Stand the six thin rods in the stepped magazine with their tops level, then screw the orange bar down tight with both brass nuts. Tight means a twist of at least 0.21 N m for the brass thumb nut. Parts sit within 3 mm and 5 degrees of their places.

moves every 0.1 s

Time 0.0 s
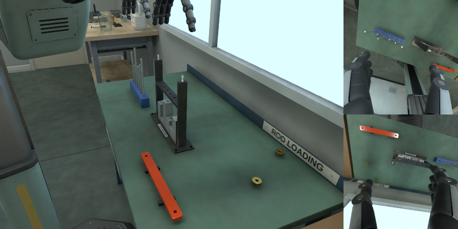C530 R506533443500600500439500579126t500425645i523574647m500574647r477574647e536452377 L470536521500600500561500421126t500576645i523426647m500426647r477426647e399456538

R499499499 L499499499
Li500498499r500498499
Li500490495r500490495
Li500486493r500486493
Li500481489r500481489
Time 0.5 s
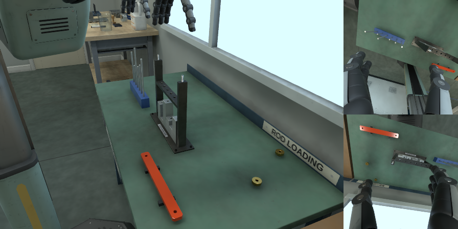C530 R506533444500600500439500579126t500425645i523574647m500574647r477574647e536452377 L469536521500600500561500421126t500576645i523415641m500426647r477415641e399456538

Li500485491r500485491
Li500488492r500488492
Li500491493r500491493
hold
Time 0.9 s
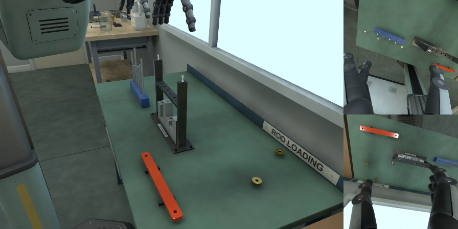C530 R506533444500600500439500579126t500425645i523574647m500574647r477574647e536452377 L470536521500600500561500421126t500576645i523400631m500426647r477400631e399456538

hold
B498504495
B493514483
B487528467
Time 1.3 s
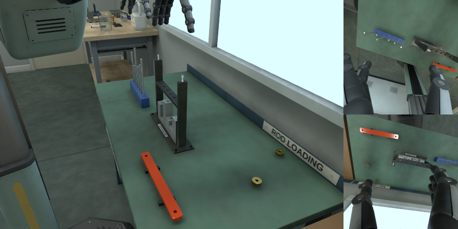C530 R505534442499600500442500581126t500425645i523574647m500574647r477574647e533452375 L471536520499600500558500419126t500576645i523398629m500426647r477398629e399456540

B482540454
R493498502 B479549445
B477553441
B478549444
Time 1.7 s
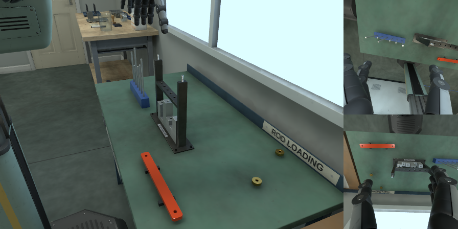C530 R488533438500600500456500590126t500425645i523574647m500574647r477574647e509452368 L467536522500600500544500410126t500576645i523398629m500426647r477398629e401456551

B481543450
B486533461
B492519477
hold
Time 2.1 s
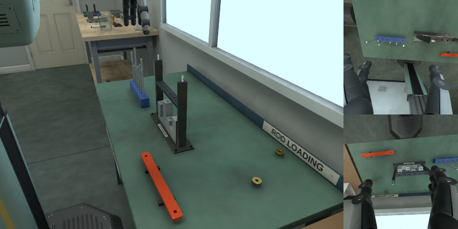C530 R480533438500600500465500594126t500425645i523574647m500574647r477574647e490452364 L468536523500600500535500406126t500576645i523398629m500426647r477398629e406456559

hold
hold
hold
hold
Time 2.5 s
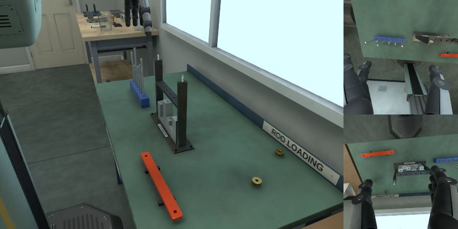C530 R481534436500600500465500594126t500425645i523574647m500574647r477574647e490452364 L469536521499600500535500406126t500576645i523398629m500426647r477398629e406456559

hold
hold
hold
hold
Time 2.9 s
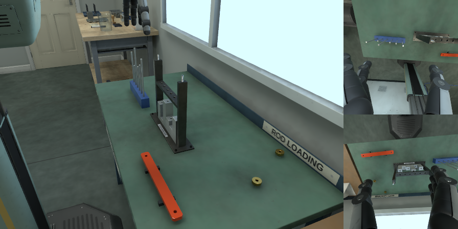C530 R481533437500600500465500594126t500425645i523574647m500574647r477574647e490452364 L468536522500600500535500406126t500576645i523398629m500426647r477398629e405456559

hold
R504499484e494494484 L498505503500492500500t500497500m500503500e499499500
R509499468e485488467 L496511508500485500500t500494500m500506500e497497500
R514499456e479487457 L495512508501482501500t500491500m500509500e497497499
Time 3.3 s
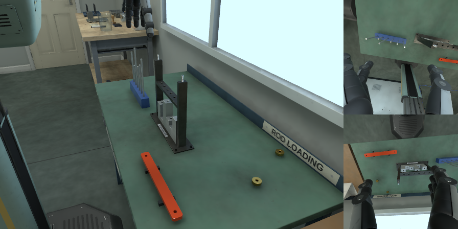C530 R484534428500600500465500594126t500425645i523574647m500574647r477574647e487449357 L468539525499600500548500413122t500571645i523398629m500431647r477398629e404456559

R517500450e474488454 L495512508501482501500t500490500m500510500e498497499
R519500447e474494455 L496512508501482501500t500490500m500510500e497497499
R519500448e475499458 L496512509500482500500t500492500m500510500e498497499
R519499448e479506460 L496513510500482500500t500494500m500511500e498502502
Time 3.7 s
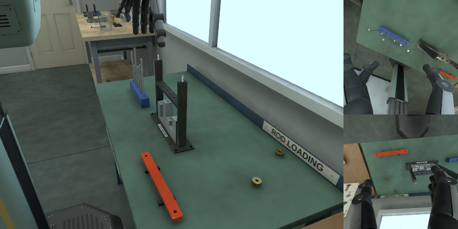C530 R492534405500600501465499594126t500425645i523574647m500574647r477574647e475447336 L466545528498600500571502429098t500560646i523398629m500444647r477398629e403454559

R519498450e483514463 L495513511501482501500t500494500m500511500
R519498448e485520465 L495514511501481501500t500494499m500511499
R519498449e484518470 L495514510501482500500t500493499m500511494
R517499455e483508479 L495513509500483500500t500492499m500511489
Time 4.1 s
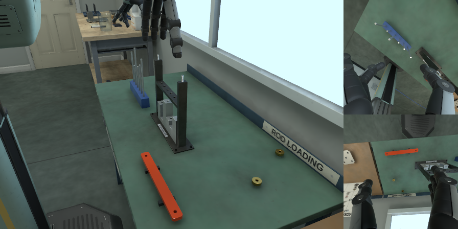C530 R500534383499600501465499594126t500425645i523574647m500574647r477574647e466455320 L465551533497600500587503451076t500553645i523398629m500459643r477398629e402458562

R513499463e484501486 L495514510500482501500t500492500m500511487
R507498480e492497495 L495514510501482501500t500491497m500510490
R502498494e499496501 L494514511501482500500t500491493m500509494
L495514511500481500500t500491490m500510497
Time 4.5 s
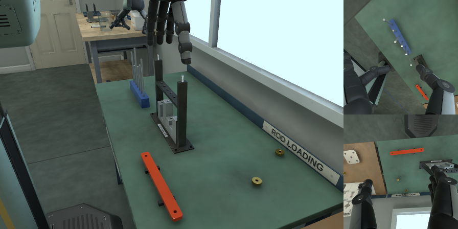C530 R503533376500600501465499594126t500425645i523574647m500574647r477574647e462455315 L463558537496600500597504477053t500542641i523398629m500472631r477398629e401462564

L495514511500481501500t500491488m500506499
L495512510501482501500t500491490m500505500
L495512509501482501500t500491493
L495512509500482500500t500492497
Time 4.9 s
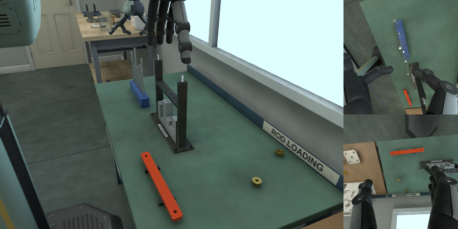C530 R503533376500600500465500594126t500425645i523574647m500574647r477574647e462455316 L461564542494600499600506505035t500530629i523398629m500478631r477398629e400467566

L495513509500483500500t500493500
L495514509501482501500t500495501
L496515507501483501500t500496501
L498516506500488500500
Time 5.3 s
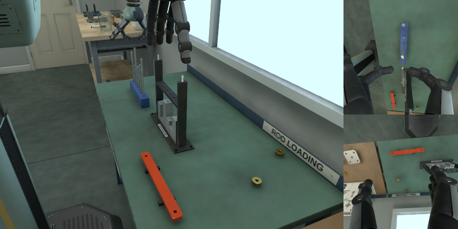C530 R503533376500600500465500594126t500425645i523574647m500574647r477574647e462455316 L460570546494600498595507530029t500525629i523398629m500478631r477398629e399471568

L498519505500492500500
L498521503
L498522501
L498522500
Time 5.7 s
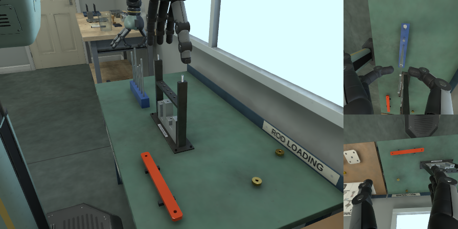C530 R503533376500600500465500594126t500425645i523574647m500574647r477574647e462455316 L460580547493600498593507535028t500524629i523398629m500478631r477398629e400476569

L498520499
L498511499
hold
hold
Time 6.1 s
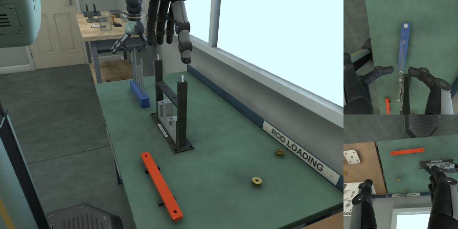C530 R503533376500600500465500594126t500425645i523574647m500574647r477574647e462455316 L459584547494600498593507535028t500524629i523398629m500478631r477398629e401478569

hold
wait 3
R498499500 L499498500
hold
L498499499
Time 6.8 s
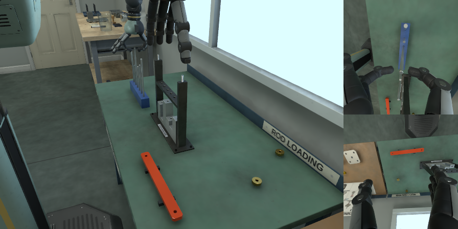C530 R503533376500600500465500594126t500425645i523574647m500574647r477574647e462455316 L459584547494600498594507535028t500524629i523398629m500478631r477398629e401478569

hold
hold
L499501501t500498500m500504500
L499502502t500496500m500505500
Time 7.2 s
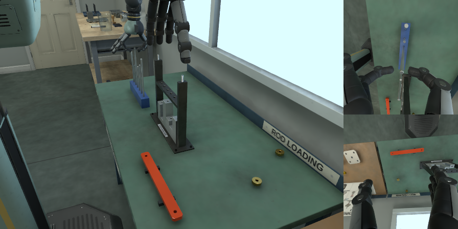C530 R503533376500600500465500594126t500425645i523574647m500574647r477574647e462455316 L459584547494600498594507535027t500524630i523398629m500479631r477398629e401479569

Lm500505500
L499501501t500496499m500505500
Lt500496499m500505500
Lm500505500
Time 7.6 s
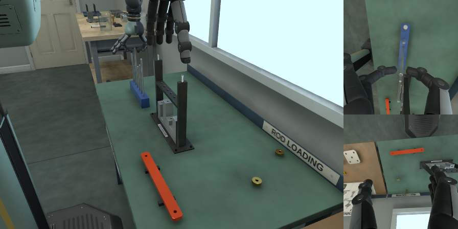C530 R503533376500600500465500594126t500425645i523574647m500574647r477574647e462455316 L459585548494600498594507535016t500519629i523398629m500485631r477398629e401479569

Lt500496500m500505500
Lt500496500m500505500
Lt500496500m500505500
Lt500496500m500505500
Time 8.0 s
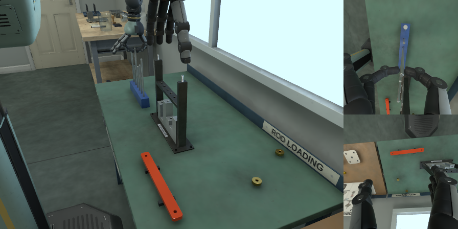C530 R503533376500600500465500594126t500425645i523574647m500574647r477574647e462455316 L459585548494600498594507535007t500515629i523398629m500491631r477398629e401479569

Lt500495500m500505500
Lt500495496i500502502m500509494r500502502
Lt500489492i500506505m500518486r500506505
Lt500485488m500525478
Li500506505m500524480r500506505
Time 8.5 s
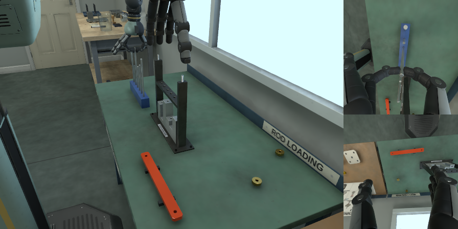C530 R503533376500600500465500594126t500425645i523574647m500574647r477574647e462455316 L459585548494600498594507535002t500513629i523402633m500493630r477402633e401479569

L499498500t500484489i500506505m500525480r500506505
L498494500i500507505r500507505
L498489499i500506504r500506504
L499484499
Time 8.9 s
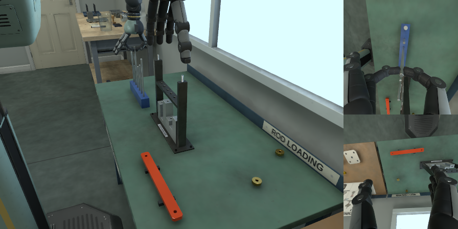C530 R503533376500600500465500594126t500425645i523574647m500574647r477574647e462455316 L459583548494600498594507535002t500513629i523410639m500493630r477410639e400478569

L499482499i500505503r500505503
L499489499i500506503r500506503
hold
L499499500i500505502r500505502
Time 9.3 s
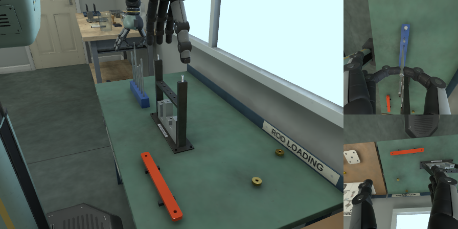C530 R503533376500600500465500594126t500425645i523574647m500574647r477574647e462455316 L459578547494600498594507535002t500513629i523416642m500493630r477416642e399476569

Li500505502r500505502
L499497500i500505502r500505502
R498499499 L499489500
L499479500
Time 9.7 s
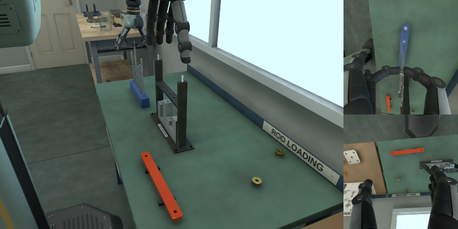C530 R503533376500600500465500594126t500425645i523574647m500574647r477574647e462455316 L459578548494600498594507535002t500513629i523421644m500493630r477421644e399476569

L499467500
L497459499e492482497
L491460494e490482497
L487467487e490481496
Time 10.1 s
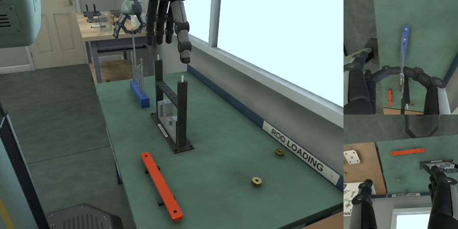C530 R503533376500600500465500594126t500425645i523574647m500574647r477574647e462455315 L458561547494600498594506535002t500513629i523422645m500493630r477422645e394469569

L491474477e498479493
L499479467e510480490
L509483459e522483487
L516486455e531485484
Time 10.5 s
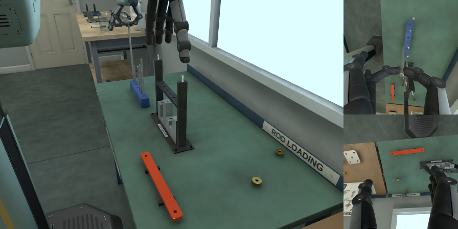C530 R503533376500600500465500594126t500425645i523574647m500574647r477574647e462455316 L457552534494600498594506535002t500513629i523422645m500493630r477422645e397461565

L519487451e533479479
L518487451e533475473
L519487452e533480472
L521487451e535487472
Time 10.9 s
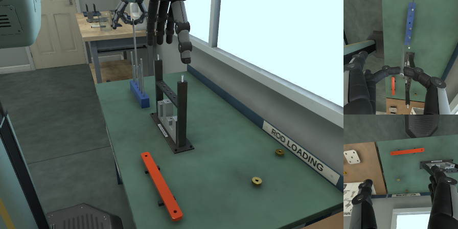C530 R503533376500600500465500594126t500425645i523574647m500574647r477574647e462455316 L466546512493600498593507535002t500513629i523422645m500493630r477422645e411452553

L522488452e535491471
L522490453e534492469
L524491453e533494466
L525492454e532496464
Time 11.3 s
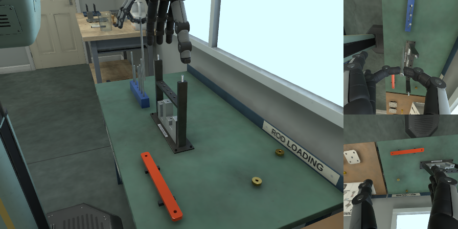C530 R503533376500600500465500594126t500425645i523574647m500574647r477574647e462455316 L476542491493600498593507535002t500513629i523422645m500493630r477422645e426448539

L526493458
L527493465
L526496480
L526498493
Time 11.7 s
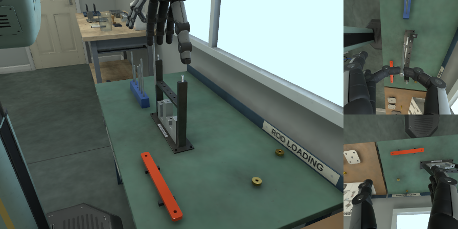C530 R503533376500600500465500594126t500425645i523574647m500574647r477574647e461455316 L488540476493600498593507535002t500513629i523422645m500493630r477422645e437447525

L523500503
L518500507
L509500505
hold
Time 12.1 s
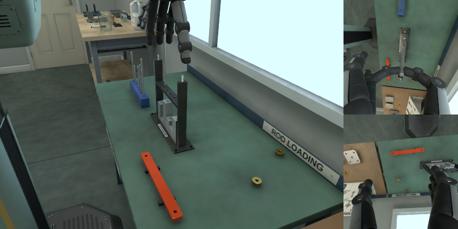C530 R503533376500600500465500594126t500425645i523574647m500574647r477574647e462455316 L497540477493600498593507535002t500513629i523422645m500493630r477422645e440449520

L498499500
L498498500500500499500
L498499501
L498500502
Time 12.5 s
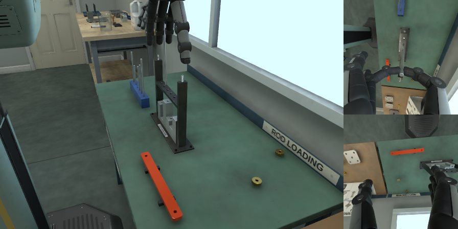C530 R503533376500600500465500594126t500425645i523574647m500574647r477574647e461455316 L497540477494600498594506535002t500513629i523422645m500493630r477422645e440449520

L498501503
L497501504
L496501504
L495501504
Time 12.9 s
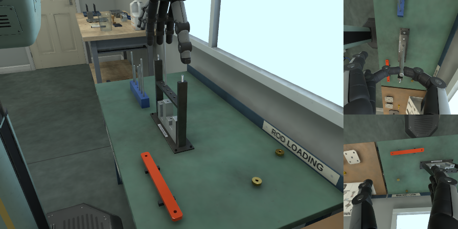C530 R503533376500600500465500594126t500425645i523574647m500574647r477574647e461455316 L496541478494600498594506535002t500513629i523422645m500493630r477422645e440449522

L495502504
L496502503
L498502502
L498502502
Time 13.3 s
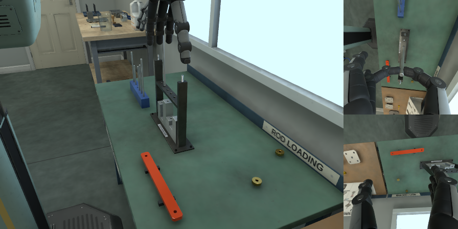C530 R503533376500600500465500594126t500425645i523574647m500574647r477574647e461455316 L495542479494600498594506535002t500513629i523422645m500493630r477422645e439450523

L498503501
L498504501
L498503501
L498501501
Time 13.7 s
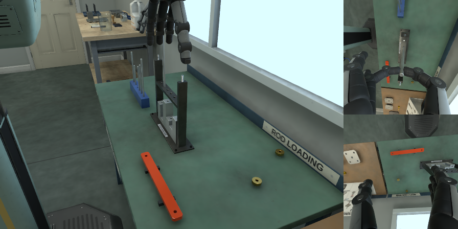C530 R503533376500600500465500594126t500425645i523574647m500574647r477574647e461455316 L495544479494600498594506535002t500513629i523422645m500493630r477422645e440451523

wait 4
L498499501
hold
hold
L500508498
L501517494
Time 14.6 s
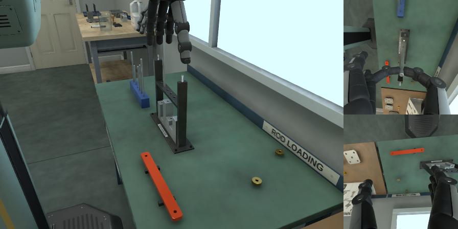C530 R503533376500600500465500594126t500425645i523574647m500574647r477574647e461455316 L495545479494600498594506535002t500513629i523422645m500493630r477422645e440452523

L501526494e511513494
L501532496
L500536499
L499537501
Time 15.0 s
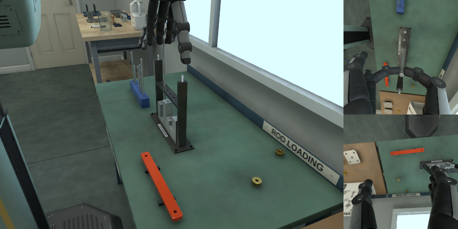C530 R503533376500600500465500594126t500425645i523574647m500574647r477574647e461455316 L496559477494600498594507535002t500513629i523422645m500493630r477422645e445459522

L499538502
L499538502
L499530500
L498521500
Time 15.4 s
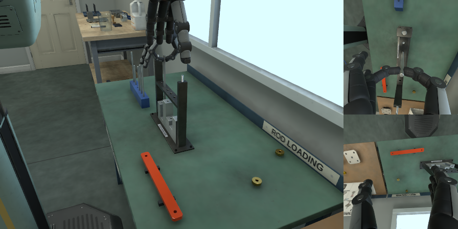C530 R503533376500600500465500594126t500425645i523574647m500574647r477574647e461455316 L496575477494600498594507535002t500513629i523422645m500493630r477422645e450469522

L498510500
L498503500
L498499501500500499500
hold
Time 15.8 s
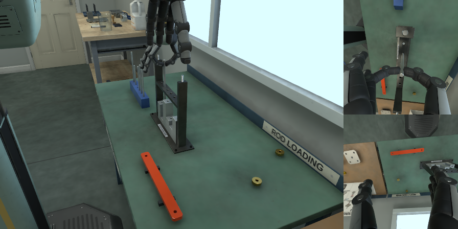C530 R503533376500600500465500594126t500425645i523574647m500574647r477574647e461455316 L496578477494600498594506535002t500513629i523422645m500493630r477422645e450471522

hold
L499500500
L499501499
L498502499
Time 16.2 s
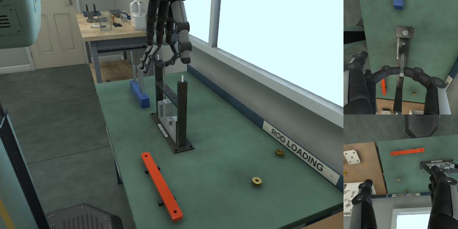C530 R503533376500600500465500594126t500425645i523574647m500574647r477574647e461455316 L496579477494600498594506535002t500513629i523422645m500493630r477422645e450471522

L498503500
L498503501
L498504501
L498505501
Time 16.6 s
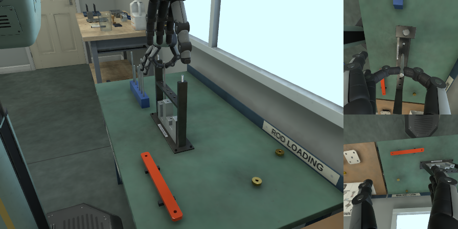C530 R503533376500600500465500594126t500425645i523574647m500574647r477574647e461455316 L496580477494600498594506535002t500513629i523422645m500493630r477422645e451472522

L498505500e503502496
L498504500
L498503500
hold
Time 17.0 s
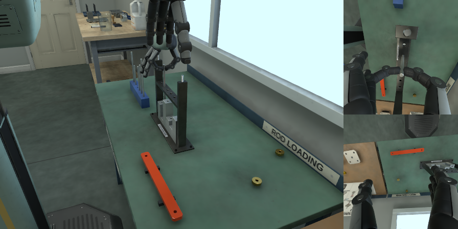C530 R503533376500600500465500594126t500425645i523574647m500574647r477574647e462455315 L496583477494600498594506535002t500513629i523422645m500493630r477422645e451473522

hold
hold
L498500501t500492495m500515491
Lt500499500m500501500
Lt500501500m500499500
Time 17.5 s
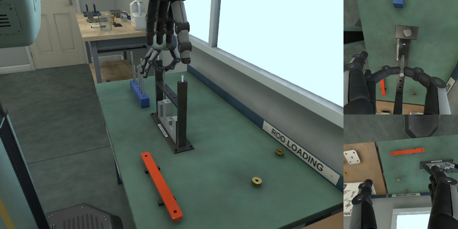C530 R503533376500600500465500594126t500425645i523574647m500574647r477574647e462455315 L496583477494600498594506535003t500514629i523422645m500492631r477422645e451473522

hold
Lt500501499
L498498501t500501499m500499499
L498488501t500505499i500498499m500495499r500498499
L498476503t500509501i500488494m500489500r500488494
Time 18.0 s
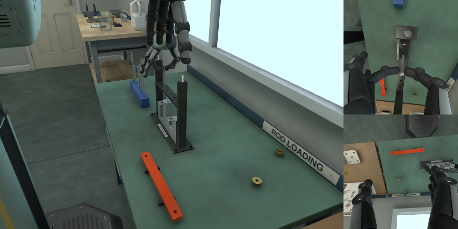C530 R503533376500600500465500594126t500425645i523574647m500574647r477574647e462455315 L496581477494600498594506535008t500516629i523422644m500490630r477422644e451472522

L492466511t500507500i500486492m500491500r500486492
L485463521t500503500i500484490m500495500r500484490
L478473533t500499500i500487491m500499500r500487491
L473488541t500498500i500490493r500490493e473488531
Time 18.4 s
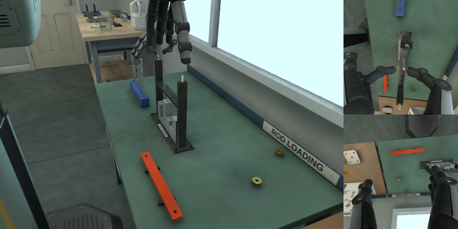C530 R503533376500600500465500594126t500425645i523574647m500574647r477574647e462455316 L491568486495600498594506535022t500522629i523404634m500482630r477404634e442463531

L472499544i500494495r500494495e473494531
L472505545e473499531
L472512542e474506531
L472517540i500497497e475519533
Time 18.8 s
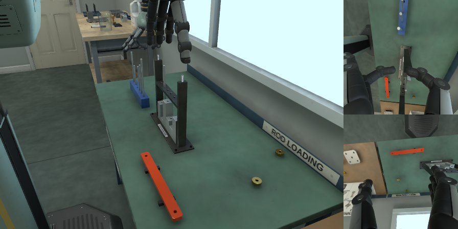C530 R503533376500600500465500594126t500425645i523574647m500574647r477574647e461455316 L479570505495600497594506535020t500520629i523401632m500482630r477401632e430462546

L474523536e478526531
L478527532r500497498e482531526
L485526522e490526516
L493523512r500496497
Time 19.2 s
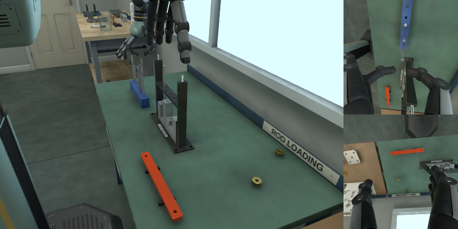C530 R503533376500600500465500594126t500425645i523574647m500574647r477574647e462455315 L470581518494600497594506535020t500520629i523400632m500482630r477400631e421474558

L497520505
L499518501r500499499
L499511500
hold
